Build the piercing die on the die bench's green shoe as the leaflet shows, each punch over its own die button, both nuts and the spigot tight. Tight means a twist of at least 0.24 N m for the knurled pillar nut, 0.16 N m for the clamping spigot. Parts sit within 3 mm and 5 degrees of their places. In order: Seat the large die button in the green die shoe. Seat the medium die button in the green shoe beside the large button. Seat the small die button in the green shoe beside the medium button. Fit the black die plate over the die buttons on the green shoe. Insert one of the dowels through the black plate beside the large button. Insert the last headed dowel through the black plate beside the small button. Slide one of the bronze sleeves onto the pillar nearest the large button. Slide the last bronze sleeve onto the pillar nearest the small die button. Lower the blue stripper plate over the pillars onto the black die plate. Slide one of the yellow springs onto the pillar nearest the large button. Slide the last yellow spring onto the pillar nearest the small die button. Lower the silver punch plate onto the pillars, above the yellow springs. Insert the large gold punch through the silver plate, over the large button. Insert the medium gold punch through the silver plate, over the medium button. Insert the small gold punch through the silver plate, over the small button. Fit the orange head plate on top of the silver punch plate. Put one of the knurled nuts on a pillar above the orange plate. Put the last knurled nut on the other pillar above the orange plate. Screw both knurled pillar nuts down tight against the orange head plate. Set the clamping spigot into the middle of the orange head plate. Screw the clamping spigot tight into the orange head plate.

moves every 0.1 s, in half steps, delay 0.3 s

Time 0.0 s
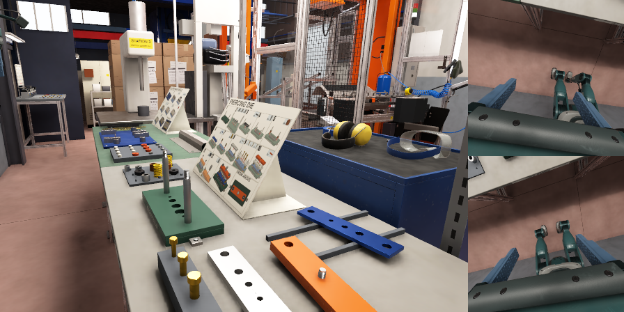C515 R384499389500600500538500408110e402457318 L343501461500600500540500408110e268455469

hold
B503500500
B513501501
B526501503
B539502505
B549502506
B557503506
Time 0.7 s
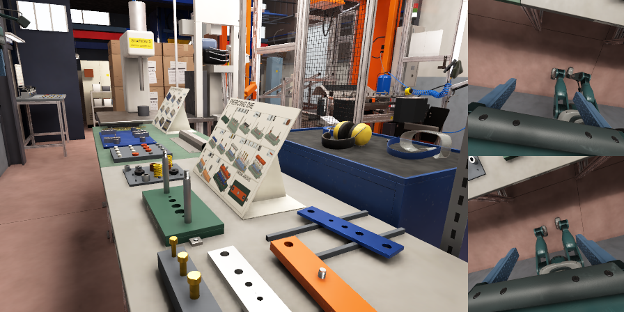C515 R386498391500600500539500408110e403457319 L345500462500600500540500408110e270455470

B563503507
B565503507
B566503507
B564503507
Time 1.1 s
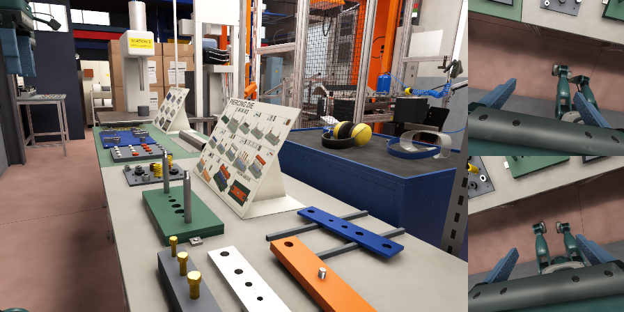C515 R405498401500600500540500408110e421457329 L362501472500600500542500409110e285455478

B559503507
B552503506
B541503505
B529502503
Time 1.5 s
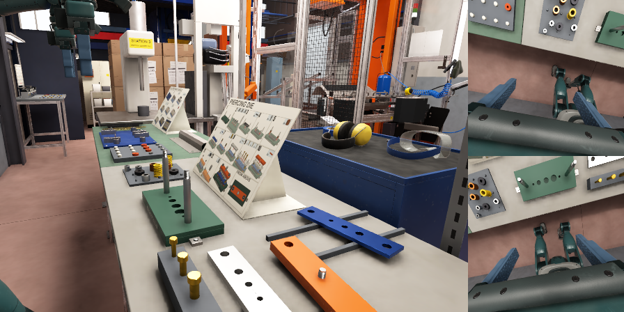C515 R429499416500600500542500409110e447457344 L385501485500600500543500410110e308455489

B517501502
hold
hold
hold
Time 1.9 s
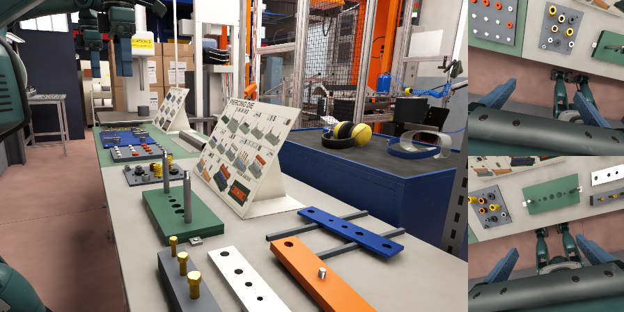C515 R443499425500600500543500410110e463457354 L398501494500600500545500410110e322455498

hold
hold
hold
hold
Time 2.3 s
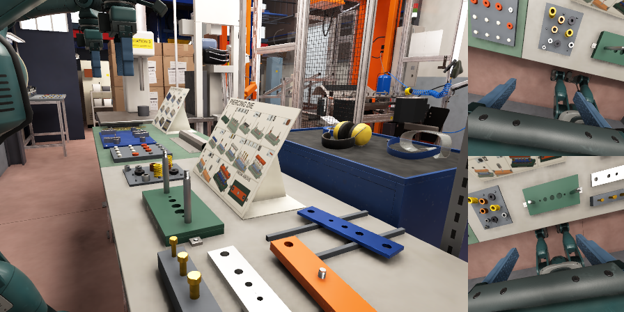C515 R442499425500600500543500410110e465457355 L398501494500600500545500411110e323455498

R502500485
R508500464
R515500432
R519502408
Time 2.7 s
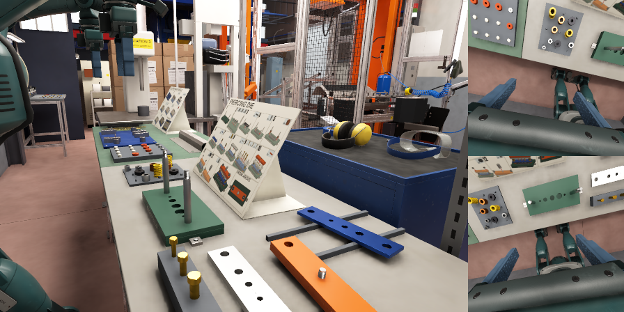C515 R443499425500600500543500410110e465457355 L398501494500600500545500411110e323455498

R521502393e513514396
R521500390e507518390
R523500389e500524390
R523502392e495530393
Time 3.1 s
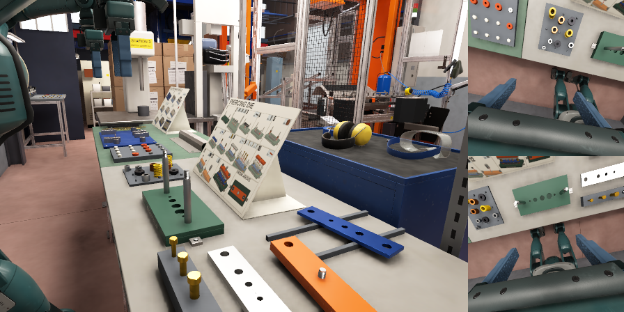C515 R446499410500600500543500410110e468458343 L398501494500600500545500411110e323455498

R520512399e490536400
R517524417e489538417
R512534448e492532446
R505534478
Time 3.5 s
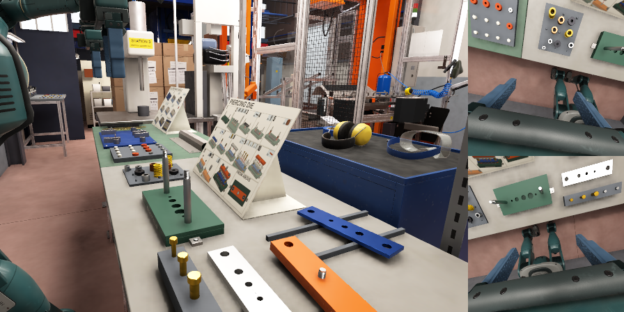C515 R451500387500600501543500410110e468463319 L398501494500600500545500411110e323455498

R501522494
hold
hold
hold
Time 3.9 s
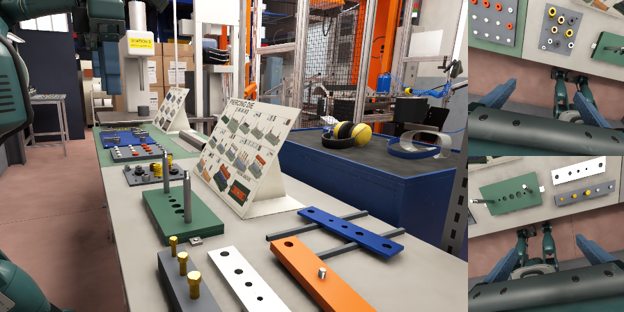C515 R452506377500600500543500410110e467470307 L398501494500600500545500411110e323455498

hold
L499502503
L497504507499496498500
L495506510497494495500
L492508514494492494500e482518504
L491512520494492494500e480518503
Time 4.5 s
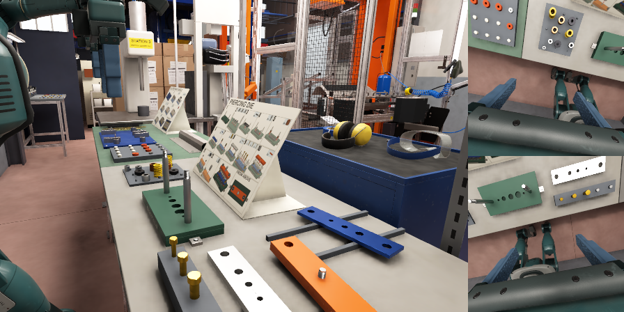C515 R453507377500600500543500410110e467470307 L398501494500600500545500411110e323455498

L490516522493490493500e478526506
L490522522490488492500e476536510
L490528522490488492500e477542512
L495532522488488491500e480548513
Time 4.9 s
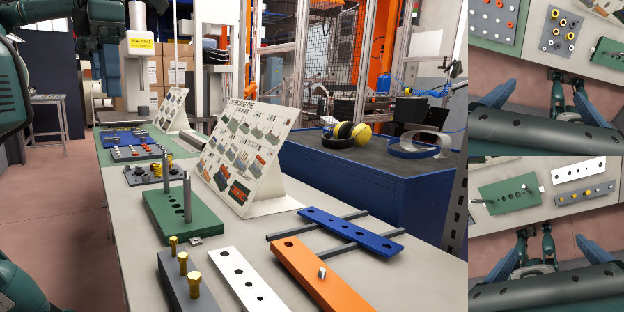C515 R453506377500600500543500410110e467470307 L396503498504600496550495413110e320459499

L498536520488488491500
L502542518485490491500
L506546510485492491500e491562520
L512550504485494491500e499568522
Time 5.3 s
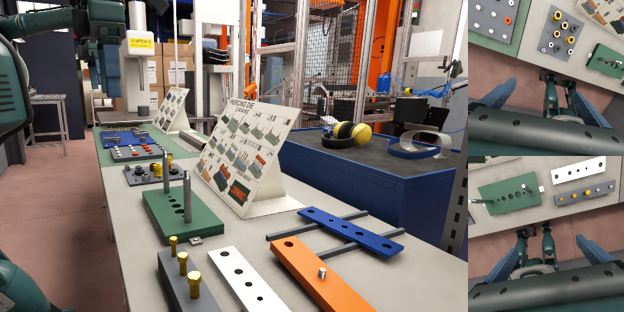C515 R453507377500600500543500410110e467470307 L394509502511599489557484419110e315468502

L521552496484498493500e508568524
L530554491484500493500e517568524
L537554484487504494500e527562525
L544552475488506496500e535556526
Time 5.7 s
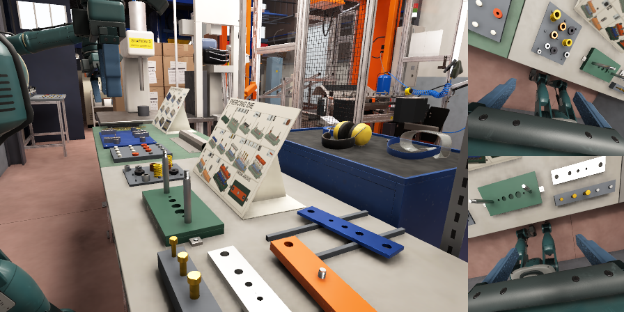C515 R453507377500600500543500410110e467470307 L396520504519596478560471425110e313481506

L547550469489510497500
L551546464492512498500e551546522
Re500496500 L554544457494516499500e559536523
L553538453500516500500e563524522
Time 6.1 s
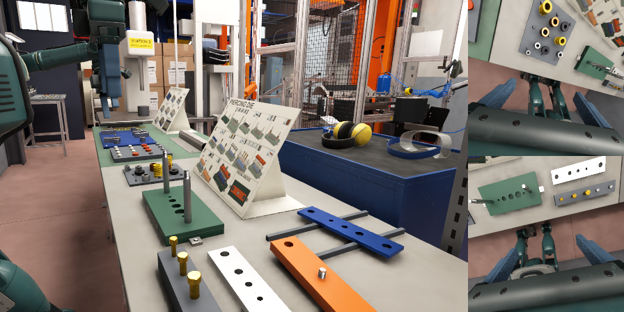C515 R453507377500600500543500410110e467470307 L404531500521592468556462427110e318494511

L554534450503520501500e572514521
L552532451507520503500e574506518
L543526459509518504500e569494513
L537524461512518504500e567484510
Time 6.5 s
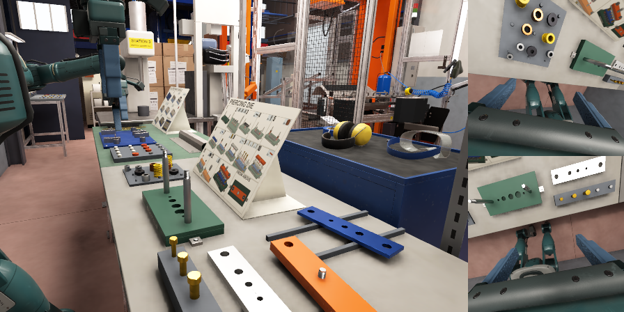C515 R452507377500600500543500410110e467470307 L415540491517591463547460422110e330502516

L534522467515518502500e565478507
Re500498500 L528518473518518503500e560472503
L523516481519516505500e554470500
L520514487519514505500e552464496
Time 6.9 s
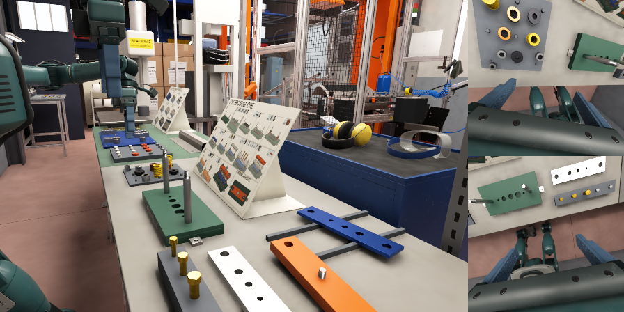C515 R453507377500600500543500410110e467470307 L424546482510594468537467413110e345501518

L516512492519512505500e542462495
L513510499518510503500e538466493
L509506504518508503500e532466492
L509504506517506501500e524466492
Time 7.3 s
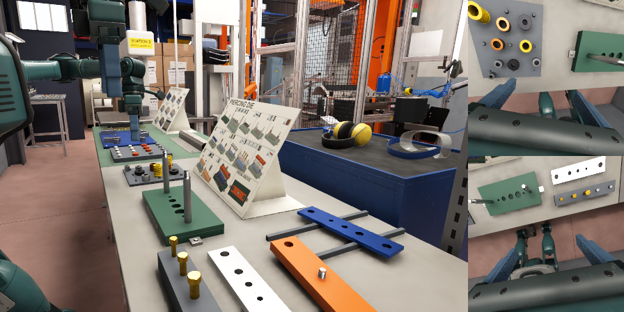C515 R453507377500600500543500410110e467470307 L429549479504598481527481406110e357495518

L506504506515506502500e519470493
L504502507513504502500e515476493
L503502508510504501500e515486493
L503500505506502501500e510492496
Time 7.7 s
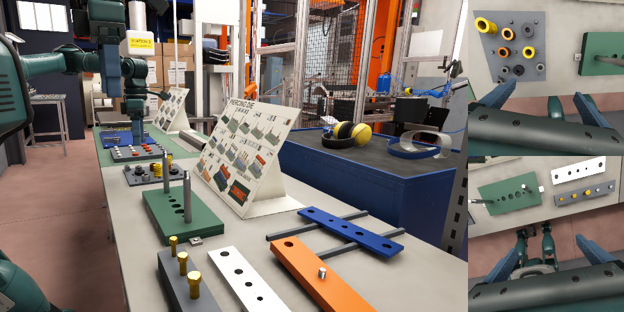C515 R453507377500600500543500410110e467470307 L431550479501600493522493403110e364487517

Le503492498
hold
hold
hold
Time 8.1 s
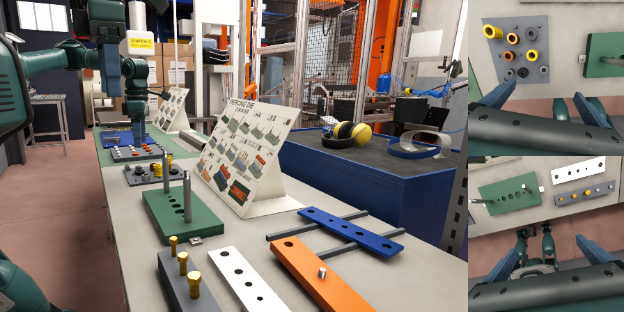C515 R453506377500600500543500410110e467470307 L432550481500600500520500402110e367484516

hold
L498514501502500499460
L498528501502500499460
L499538503500500500460
L501542502500500500460
